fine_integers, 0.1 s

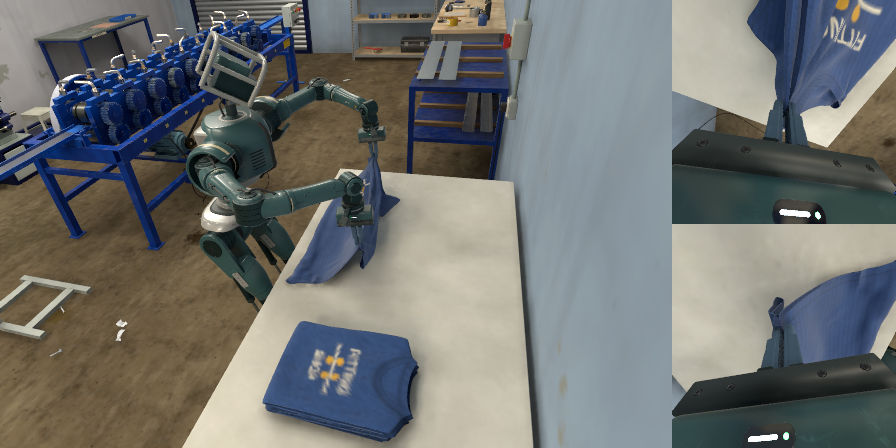R 528 -236 965, 8 0 -100, -98 -17 -8, 4. L 457 351 966, 10 0 -100, -99 -14 -9, 6. Base. Camera 812 -1296 1817, -26 77 -58, 96 27 -7
52755,-23622,96470,-23605,19891,-982,368,45748,35142,96564,-23208,20244,-1173,570,0,0,0

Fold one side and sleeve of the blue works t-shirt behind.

52362,-24038,99365,-23200,19903,-1377,105,45829,34884,99559,-22883,20144,-1554,714,-3,13,0
